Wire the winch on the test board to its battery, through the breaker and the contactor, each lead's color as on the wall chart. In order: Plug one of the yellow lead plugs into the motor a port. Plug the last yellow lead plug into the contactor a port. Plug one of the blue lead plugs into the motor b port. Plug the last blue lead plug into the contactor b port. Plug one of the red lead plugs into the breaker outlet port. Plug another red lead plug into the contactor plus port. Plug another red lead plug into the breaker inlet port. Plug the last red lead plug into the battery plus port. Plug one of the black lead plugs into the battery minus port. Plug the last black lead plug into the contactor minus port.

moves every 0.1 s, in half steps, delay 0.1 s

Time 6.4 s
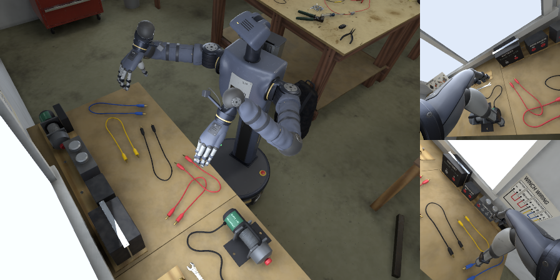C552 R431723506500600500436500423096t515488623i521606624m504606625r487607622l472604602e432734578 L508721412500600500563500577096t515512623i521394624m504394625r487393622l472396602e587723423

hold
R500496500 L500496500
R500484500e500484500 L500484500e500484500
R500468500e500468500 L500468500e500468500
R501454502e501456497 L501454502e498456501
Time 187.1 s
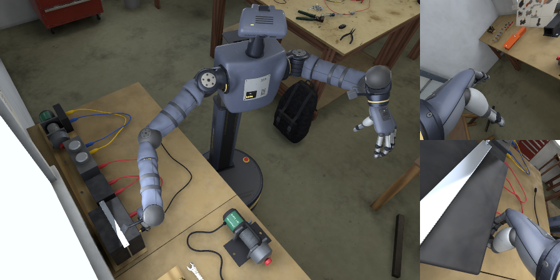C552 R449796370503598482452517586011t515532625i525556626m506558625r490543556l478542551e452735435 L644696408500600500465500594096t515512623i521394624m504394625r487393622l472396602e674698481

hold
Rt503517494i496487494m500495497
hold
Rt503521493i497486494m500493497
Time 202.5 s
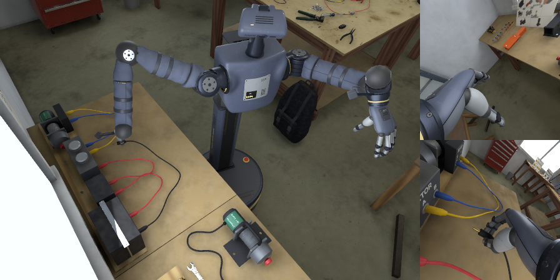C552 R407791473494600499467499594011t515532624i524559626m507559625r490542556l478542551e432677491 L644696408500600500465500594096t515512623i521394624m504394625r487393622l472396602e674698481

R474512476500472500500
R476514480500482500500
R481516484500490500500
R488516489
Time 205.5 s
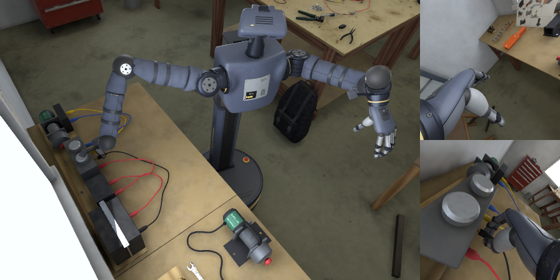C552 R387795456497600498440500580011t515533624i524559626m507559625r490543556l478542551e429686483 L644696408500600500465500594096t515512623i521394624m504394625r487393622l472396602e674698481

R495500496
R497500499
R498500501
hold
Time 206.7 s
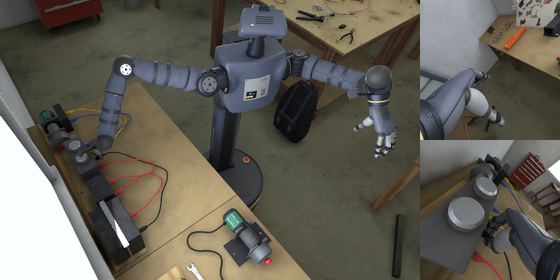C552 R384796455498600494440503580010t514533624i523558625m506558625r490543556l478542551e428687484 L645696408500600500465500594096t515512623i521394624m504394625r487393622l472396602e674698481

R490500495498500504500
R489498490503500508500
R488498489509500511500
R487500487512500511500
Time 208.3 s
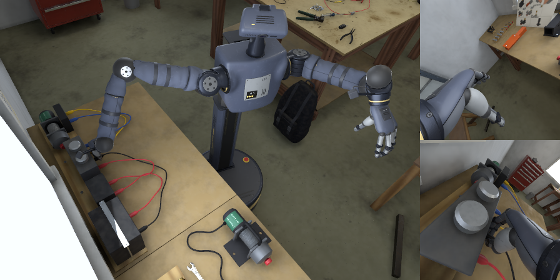C552 R383796453493600496440499580009t509533624i522557625m506558625r490543556l478542550e428689481 L645696408500600500465500594096t515512623i521394624m504394625r487393622l472396602e674698481

R482502490490500495500
R482502490490500495500
R485500488497498502500
R487500487504498507500
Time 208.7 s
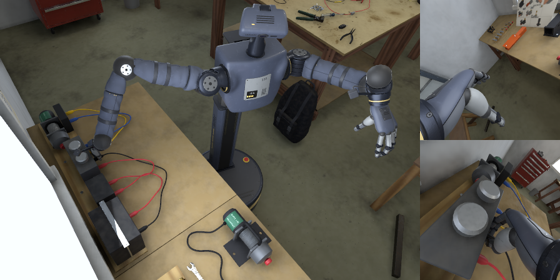C552 R382796453497599490440506580009t509533624i522557625m506558625r490543556l478542550e428688483 L645696408500600500465500594096t515512623i521394624m504394625r487393622l472396602e674698481

R487500487508500509500
R490500487510500508500
R491500489506498506500
hold
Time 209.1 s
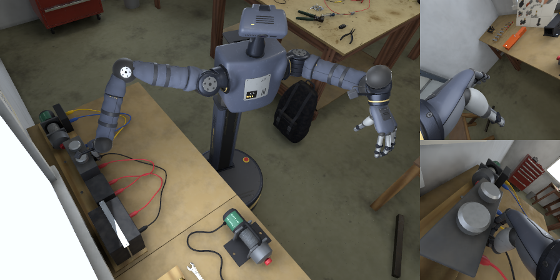C552 R382796453493600496440499580009t510533624i522557625m506558625r490543556l478542550e428689480 L645696408500600500465500594096t515512623i521394624m504394625r487393622l472396602e674698481

hold
R488500491494500499500
hold
hold
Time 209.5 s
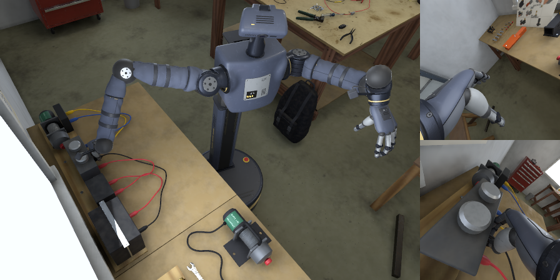C552 R382796453493600496440499580009t510533624i522557625m506558625r490543556l478542550e428690480 L645696408500600500465500594096t515512623i521394624m504394625r487393622l472396602e674698481

R491500494
R494500494
R495500496
R499500498
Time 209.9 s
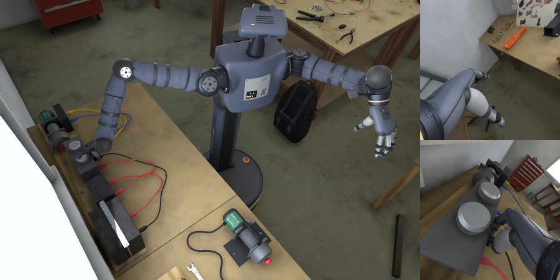C552 R382796453493600496440499580009t510533624i522557625m506558625r490543556l478542550e428689481 L645696408500600500465500594096t515512623i521394624m504394625r487393622l472396602e674698481

R500500500
R502500499
R503500501
Rt506531486i499484493
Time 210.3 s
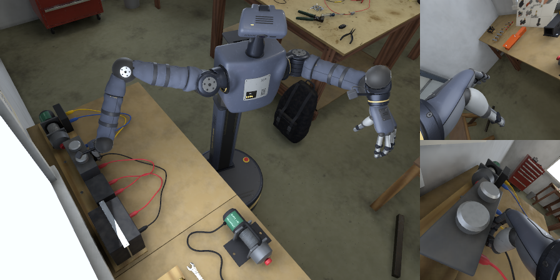C552 R382796453492600495440499580009t511533624i522558626m506558625r490543556l478542550e428688481 L644696408500600500465500594096t515512623i521394624m504394625r487393622l472396602e674698481

hold
hold
hold
Rt503524491i497488495m499488494
Rt501508498i499496499m500496499
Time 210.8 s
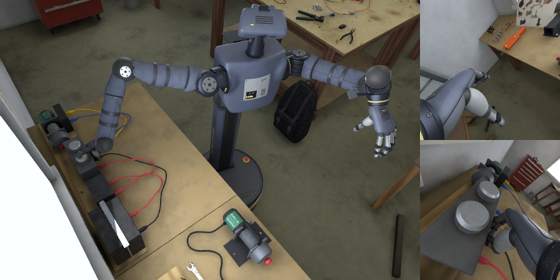C552 R382796453493600495440500580009t512533624i525557625m506558625r490543556l478542550e428688481 L644696408500600500465500594096t515512623i521394624m504394625r487393622l472396602e674698481

Rt500499500i500501500m500501500
Rt500498500i500502500m500502500
Rt500497500i500503500m500503500
Rt500497500i500504500m500504500
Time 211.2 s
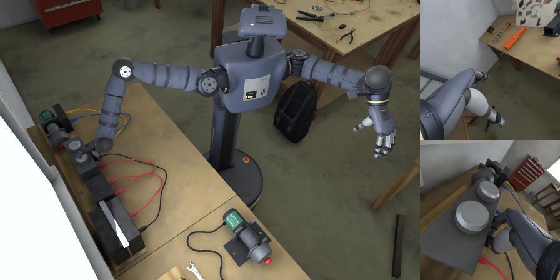C552 R382796453493600495440500580014t512530624i525560626m506560626r490543556l478542550e428688481 L644696408500600500465500594096t515512623i521394624m504394625r487393622l472396602e674698481

R501500502t502492500i500510500m500509500r500498503l501498504
Rt502495500i499508500r500499503l501497504
Rt502497500r500498506l500499504
Rt502500500r500499503l500500502
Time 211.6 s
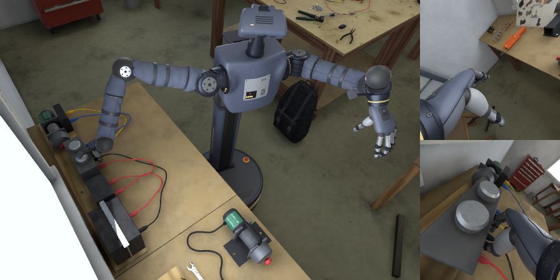C552 R382796453493600495440500580029t513524624i524569626m506568626r490542559l478539554e428688481 L644696408500600500465500594096t515512623i521394624m504394625r487393622l472396602e674698481

Rr500500502l501500502
Rr500500502l501500502
R500498500
R500490500r500500502l500500502
R503480501r500500502
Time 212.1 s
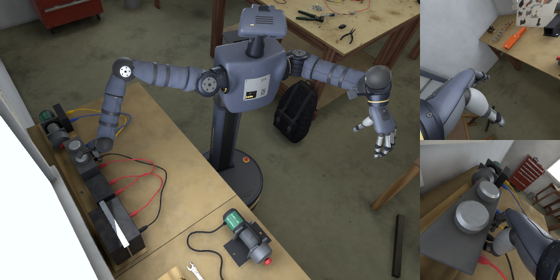C552 R382795453493600495440500580030t515524624i524569626m506569626r490541563l478540557e428688481 L644696408500600500465500594096t515512623i521394624m504394625r487393622l472396602e674698481

R505468504r500500502l500500502
R508458505e507474526
R510452508r500499501
R512452509l501499501
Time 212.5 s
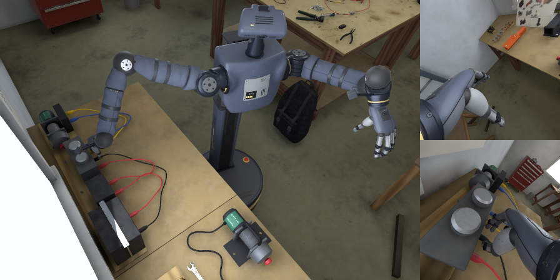C552 R384788454492600495440499580030t515524624i524569626m506569626r490541565l478540559e429684485 L644696407500600500465500594096t515512623i521394624m504394625r487393622l472396602e674698481

R518454514
R525456517
R531458523
R534462528
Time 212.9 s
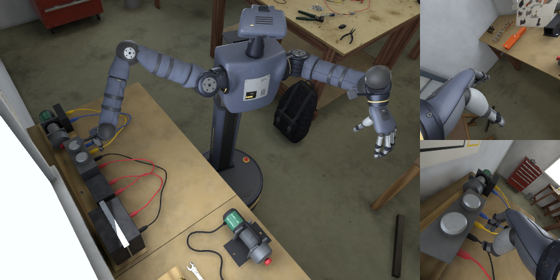C552 R388777457492600495440499580030t515524624i524569626m506569626r490540566l479539560e432676491 L644696407500600500465500594096t515512623i521394624m504394625r487393622l472396602e674698481

R536468527e518468536
R538470523
R535470523
R534470524
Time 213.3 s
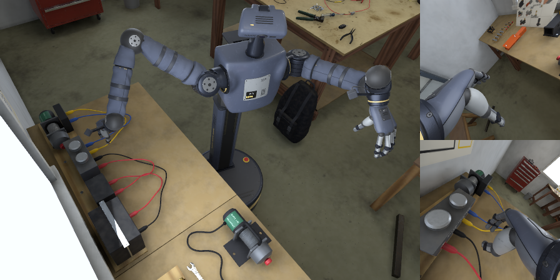C552 R396770463492600495440499580030t515524624i524569626m506569626r490540566l479539560e437668498 L644696408500600500465500594096t515512623i521394624m504394625r487393622l472396602e674698481

R536470527
R538472531
R540474530
R539476528e526478534
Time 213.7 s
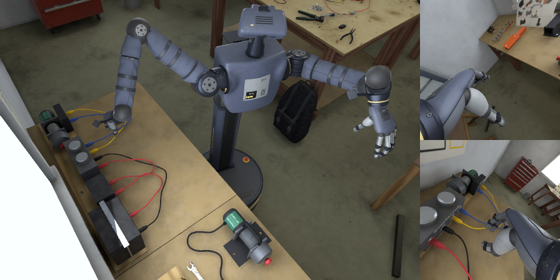C552 R404764469492600495440499580030t515524624i524569626m506569626r490540566l479539560e443661505 L644696408500600500465500594096t515512623i521394624m504394625r487393622l472396602e674698481

R530482521e515492535
R518488514e503506536
R514492510e485544563
R514494510e466596597
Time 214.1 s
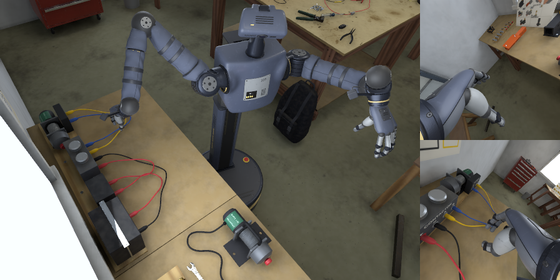C552 R410760473492600495440499580030t515524624i524569626m506569626r490540566l479539560e446659512 L645696408500600500465500594096t515512623i521394624m504394625r487393622l472396602e674698481

R512494509e463624596
R510494508e470624573
R506496506e480592543
hold
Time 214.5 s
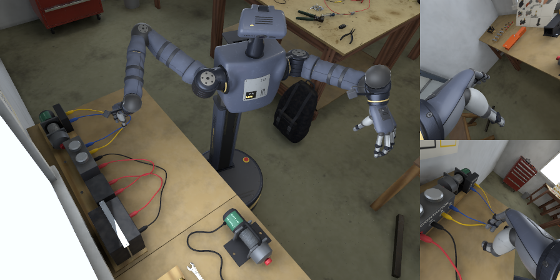C552 R413758475493600494440500580030t515524624i524569626m506569626r490540566l479539560e440683531 L644696408500600500465500594096t515512623i521394624m504394625r487393622l472396602e674698481

R503500498
hold
hold
hold
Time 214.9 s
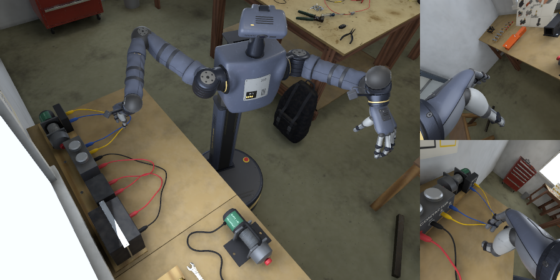C552 R414758475493600495440499580030t515524624i524569626m506569626r490540566l479539560e438687533 L645696407500600500465500594096t515512623i521394624m504394625r487393622l472396602e674698481

hold
hold
hold
hold
hold
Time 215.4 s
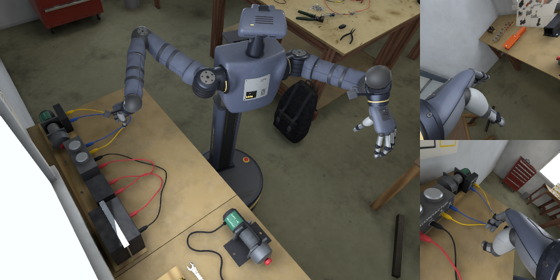C552 R413758475493600495440500580030t515524624i524569626m506569626r490540566l479539560e438687533 L644696408500600500465500594096t515512623i521394624m504394625r487393622l472396602e674698481

hold
hold
hold
hold
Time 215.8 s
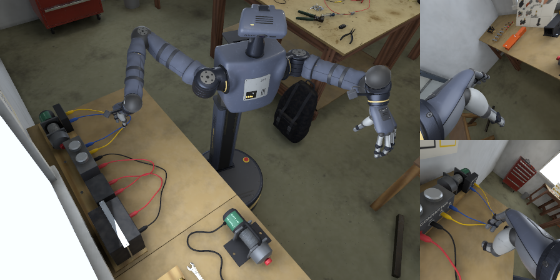C552 R413758475493600495440500580030t515524624i524569626m506569626r490540566l479539560e438687533 L644696408500600500465500594096t515512623i521394624m504394625r487393622l472396602e674698481

hold
hold
hold
hold
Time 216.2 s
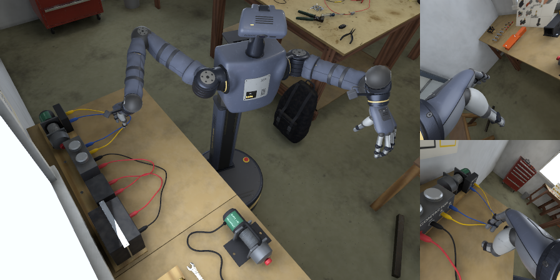C552 R413758475493600495440500580030t515524624i524569626m506569626r490540566l479539560e438687533 L644696408500600500465500594096t515512623i521394624m504394625r487393622l472396602e674698481

done
